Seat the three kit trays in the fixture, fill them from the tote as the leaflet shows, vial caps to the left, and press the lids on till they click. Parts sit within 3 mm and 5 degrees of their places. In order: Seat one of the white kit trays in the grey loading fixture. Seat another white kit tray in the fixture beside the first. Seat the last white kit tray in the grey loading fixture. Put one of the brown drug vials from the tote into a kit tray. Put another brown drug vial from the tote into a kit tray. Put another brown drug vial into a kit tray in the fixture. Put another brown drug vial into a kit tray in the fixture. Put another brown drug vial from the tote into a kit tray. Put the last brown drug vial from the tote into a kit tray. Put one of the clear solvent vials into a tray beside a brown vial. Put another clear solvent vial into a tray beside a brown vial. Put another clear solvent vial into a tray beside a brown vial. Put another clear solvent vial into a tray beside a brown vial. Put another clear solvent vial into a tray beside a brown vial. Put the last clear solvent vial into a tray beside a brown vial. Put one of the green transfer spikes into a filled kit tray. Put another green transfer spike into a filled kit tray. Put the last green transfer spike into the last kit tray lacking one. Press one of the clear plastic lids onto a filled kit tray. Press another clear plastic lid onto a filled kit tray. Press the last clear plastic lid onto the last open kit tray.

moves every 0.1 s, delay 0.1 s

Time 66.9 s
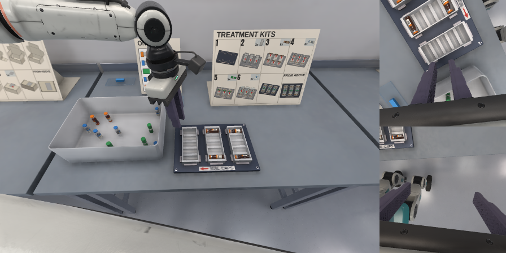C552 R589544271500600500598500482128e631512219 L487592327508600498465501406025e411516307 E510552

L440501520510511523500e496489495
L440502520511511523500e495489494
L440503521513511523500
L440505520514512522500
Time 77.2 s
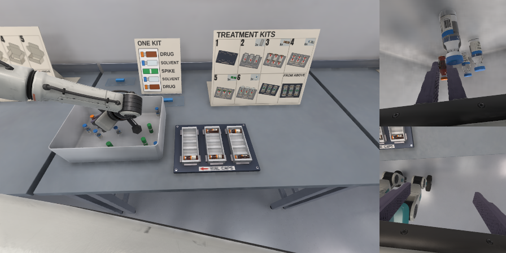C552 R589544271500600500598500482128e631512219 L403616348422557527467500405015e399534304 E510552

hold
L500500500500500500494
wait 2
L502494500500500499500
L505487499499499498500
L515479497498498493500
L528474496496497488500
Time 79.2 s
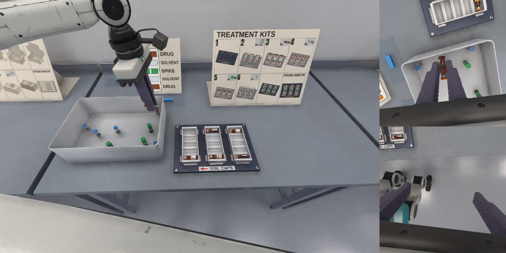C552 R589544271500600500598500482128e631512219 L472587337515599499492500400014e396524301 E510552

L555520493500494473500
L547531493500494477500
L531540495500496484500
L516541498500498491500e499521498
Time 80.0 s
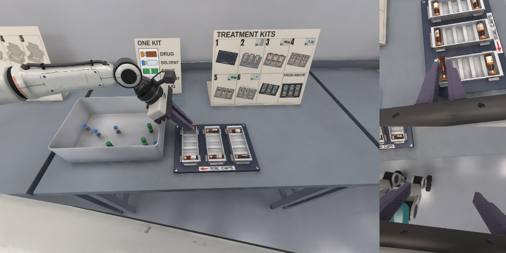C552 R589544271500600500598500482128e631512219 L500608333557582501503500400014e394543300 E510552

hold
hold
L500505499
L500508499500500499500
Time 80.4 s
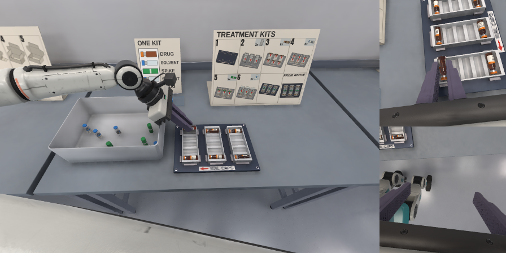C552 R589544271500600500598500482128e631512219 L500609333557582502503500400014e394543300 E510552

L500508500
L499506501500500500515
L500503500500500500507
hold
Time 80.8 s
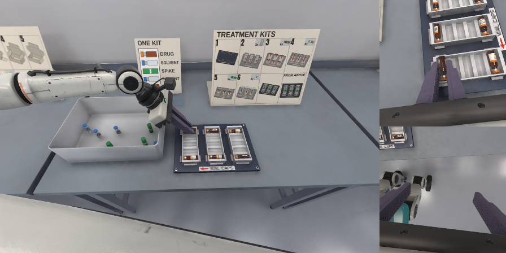C552 R589544271500600500598500482128e631512219 L500612333558581501503500400014e394544300 E510552

hold
hold
hold
hold
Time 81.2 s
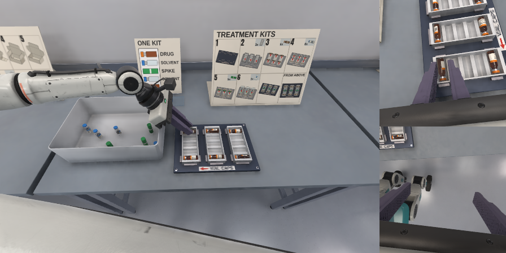C552 R589544271500600500598500482128e631512219 L500612333558581502503500400021e394545300 E510552

hold
L499494500
L498485500500500501500
L494473500500500504500
L487465500500500509500
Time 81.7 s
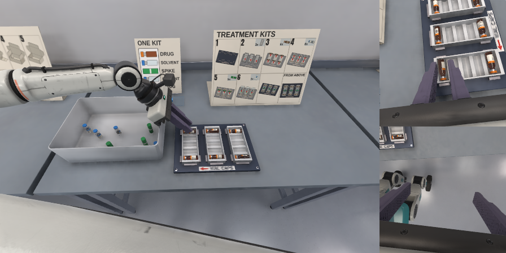C552 R589544271500600500598500482128e631512219 L499607333557582502503500400021e393543300 E510552

L472466500499500518500
L458471500499500527504e512463508
L451481501499500531500e516466509
L449491500498500533500e520473510
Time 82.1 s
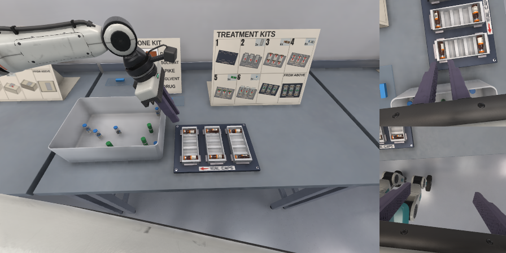C552 R589544271500600500598500482128e631512219 L485593333530595502503501400021e395531301 E510552

L448498500498501533500e522478510
L448502501499501533500e524483510
L448506501499500534500e524488510
L448508500499500534500e527493511
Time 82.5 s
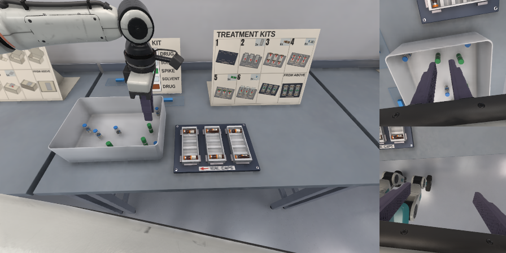C552 R589544271500600500598500482128e631512219 L465593334488599500502500400025e404521305 E510552

L448512500499500533500e526491509
L449515501499500532500e527496509
L454517501500500529500e526507510
L462519500500501525500
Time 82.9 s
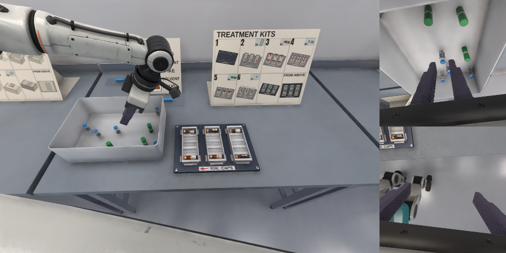C552 R589544271500600500598500482128e631512219 L440598334439579498502500400025e414518309 E510552

L475517500500501516500
L488513500500500508500
L496507500
L499502500500500501500
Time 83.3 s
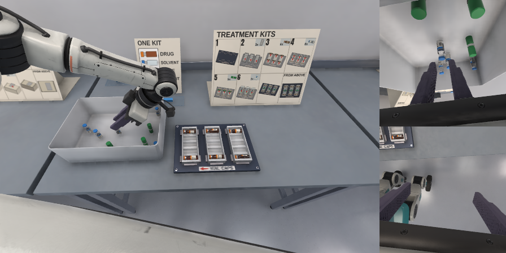C552 R589544271500600500598500482128e631512219 L431605334424565499502500400025e421524312 E510552

hold
hold
L500505500
L500511500
L500518500
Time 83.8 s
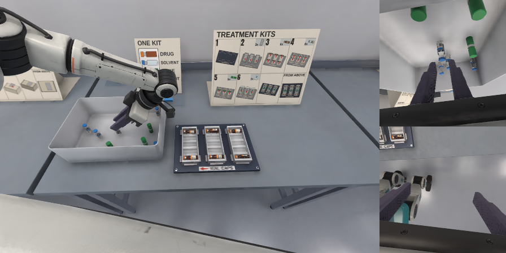C552 R589544271500600500598500482128e631512219 L431605334423564499502500400025e421525312 E510552

L500522500
L500519501
L500513501500501500484
hold
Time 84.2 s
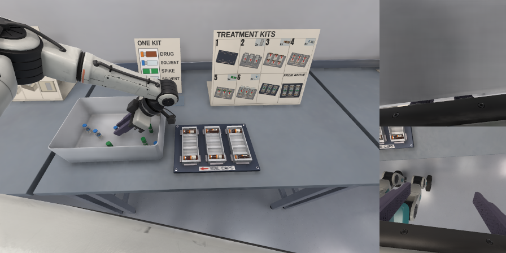C552 R589544271500600500598500482128e631512219 L431613334423564498502500400025e423530313 E510552

L500502499
hold
hold
hold
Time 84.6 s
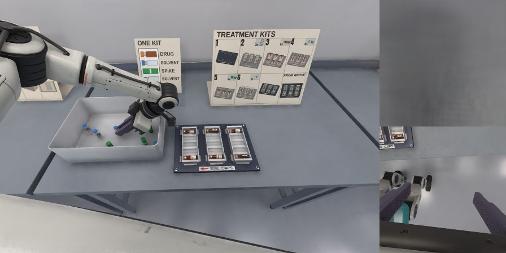C552 R589544271500600500598500482128e631512219 L431616334423564499501500400015e423531313 E510552

hold
L500500500500500500490
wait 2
L500494500
L501486500
L503473500500499498500e494480497
L507463499499499496500
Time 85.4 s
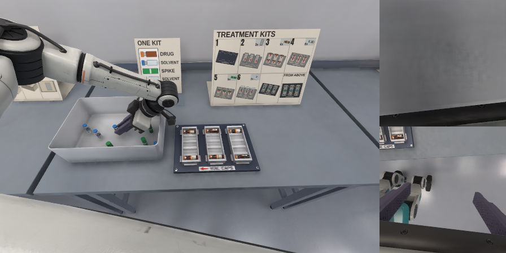C552 R589544271500600500598500482128e631512219 L431613334423564499501500400014e423530313 E510552

L520458498500500490500e493466493
L533458497500500484500e493461490
L544464497500500479500e491470490
L552474496500499475500e489484492
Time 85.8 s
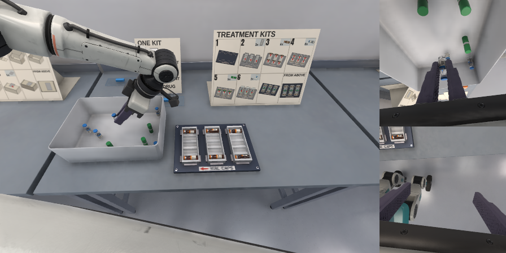C552 R589544271500600500598500482128e631512219 L440595333434575499501500400014e419515310 E510552

L556483496500499472500e488493494
L558490496500500471500e486499495
L560496496500500470500e486508498
L561501496500499469500e486517500
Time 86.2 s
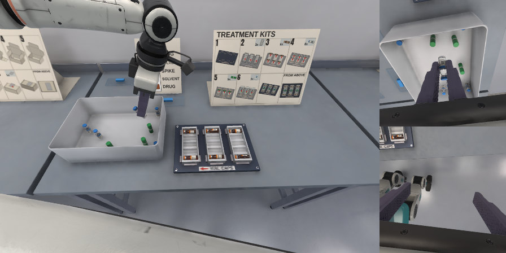C552 R589544271500600500598500482128e631512219 L460587332464593500502500400014e414511307 E510552

L560506497501499469500
L559510496501500470500
L559514496501500470500
L558519496501500470500e488531500
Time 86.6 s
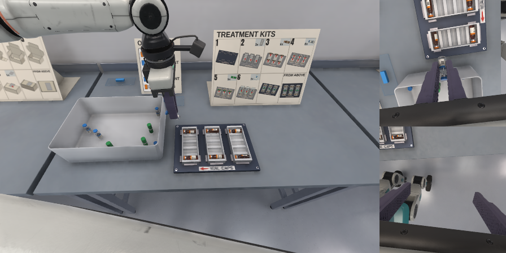C552 R589544271500600500598500482128e631512219 L487587330508600500502500400014e409519307 E510552

L556525497501500471500e491533500
L551529497500499473500
L540533497500499479500
L527534498501500486500
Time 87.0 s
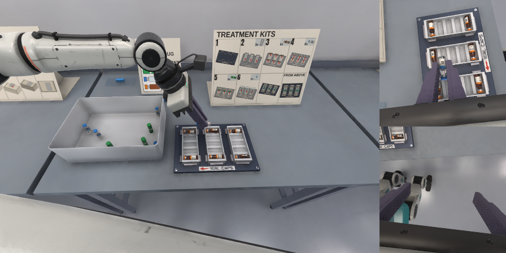C552 R589544271500600500598500482128e631512219 L512596328549587501502500400014e406533308 E510552

L515528498501500492500
L505520499
L500511500
hold
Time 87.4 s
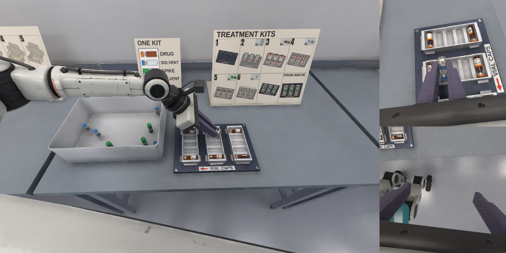C552 R589544271500600500598500482128e631512219 L522609327564577502502500400014e407543308 E510552

hold
hold
L500505500500500499500
L500509500
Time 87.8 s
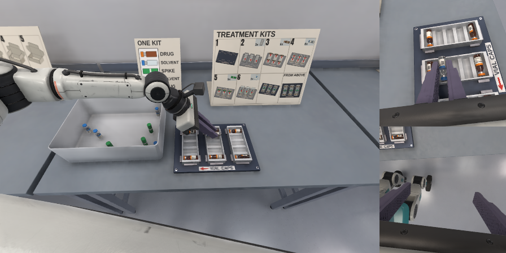C552 R589544271500600500598500482128e631512219 L522610327564577502502500400014e407544308 E510552

L500508500500500499500
L500505500500500499514
L500503500500500500503
L500501500
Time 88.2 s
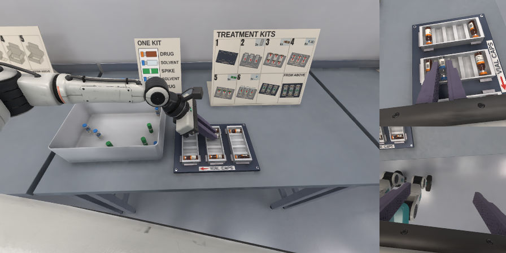C552 R589544271500600500598500482128e631512219 L522613327565576502502500400014e407546307 E510552

hold
L500500500500500500484
hold
L500500500
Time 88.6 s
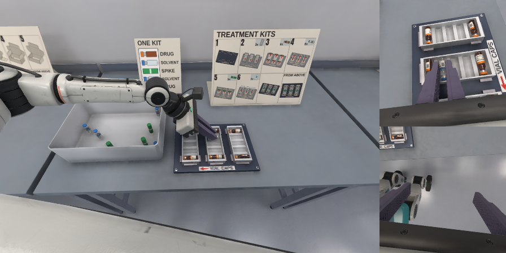C552 R589544271500600500598500482128e631512219 L522613327565576502502500400012e407546307 E510552

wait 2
L500493500
L499485500
L492474501500500504500
L481467501499500509500e494472500
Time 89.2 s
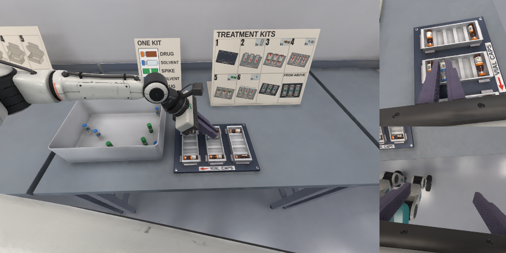C552 R589544271500600500598500482128e631512219 L521609327564577501502500400012e406545307 E510552

Re500500500 L465466501499500515500e493463499
L451471501499500521500
L443479501499500525500
L440486501499501527513
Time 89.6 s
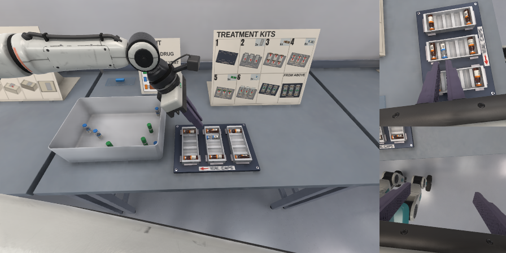C552 R589544271500600500598500482128e631512219 L504595328543590501503500400012e403531306 E510552

L438492501499501529500e506473499
L437495501499500529500e507475499
L437498502499500529500e508482500
L437501502499500529500e508487501
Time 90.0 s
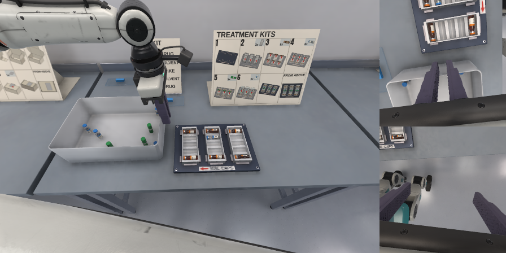C552 R589544271500600500598500482128e631512219 L481592328508600501502500400016e403520305 E510552

L437504502499500529500e509491502
L437505502499500529500e507495502
L437507501499500529500e507499503
L437509501499500529500e507502504
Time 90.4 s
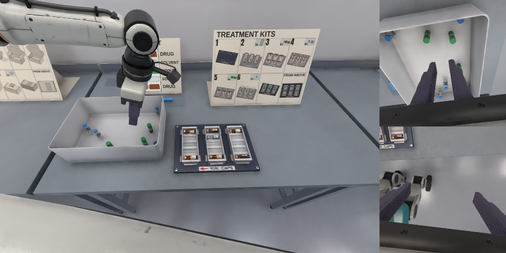C552 R589544271500600500598500482128e631512219 L450593329462593499502500400025e406516305 E510552

L438512502499501528500e507506505
L440515502499501527500e505511505
L447518501500500524500e507514506
L457519501500500520500
